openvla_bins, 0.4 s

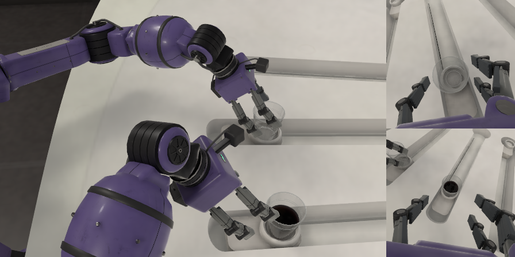R 93 127 748, 57 41 71, 35 66 -66, 102. L 181 -40 1040, 61 59 53, -7 71 -71, 103. Camera 769, 1 -71 -71

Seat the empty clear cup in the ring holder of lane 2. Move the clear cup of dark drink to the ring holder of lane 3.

128 128 128 128 128 128 203 80 91 96 128 128 128 205
